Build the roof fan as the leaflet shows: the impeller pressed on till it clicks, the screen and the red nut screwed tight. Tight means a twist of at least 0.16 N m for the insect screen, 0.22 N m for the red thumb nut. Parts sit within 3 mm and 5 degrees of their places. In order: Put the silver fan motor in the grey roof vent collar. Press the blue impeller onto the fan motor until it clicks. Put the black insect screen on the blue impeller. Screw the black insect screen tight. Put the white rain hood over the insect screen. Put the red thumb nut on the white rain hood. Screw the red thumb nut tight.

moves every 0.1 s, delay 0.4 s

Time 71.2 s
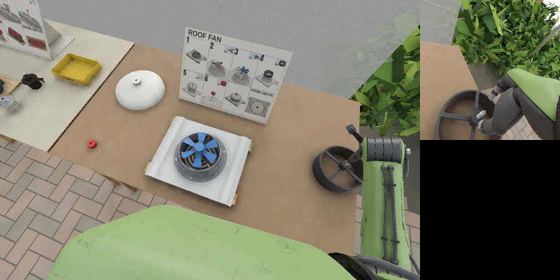C563 R619657317496600504593502538029t515517624i515577625m506544574r490540566e583622233

R500505500
R500506500500499500500
R500506500
R500506500501499500500
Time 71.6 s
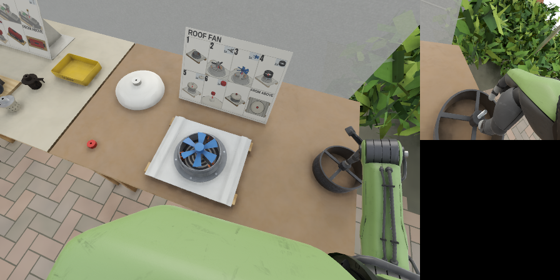C563 R619659317496600504592502538029t515517624i515577625m506544574r490540566e583622233

R500506500
R500506499500499500500
R500506500500499500500
R500505500
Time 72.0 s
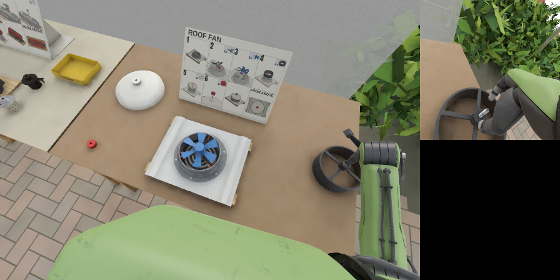C563 R619661317496600505592502540029t515517624i515577625m506544574r490540566e582622232

R500505500500499500500
R500505500
R500506500501499500500
R500506500501499500500
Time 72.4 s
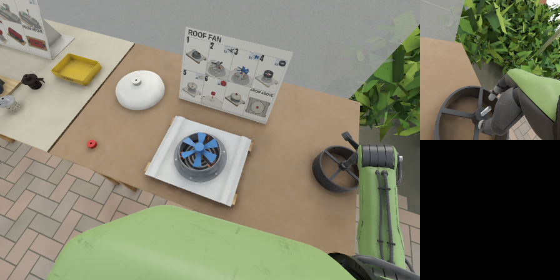C563 R620664317496600505591502541029t515517624i515577625m506544574r490540566e581623231

R500505500500499500500
R500505500500499500500
R501506500500499500500
R500506500500499500500
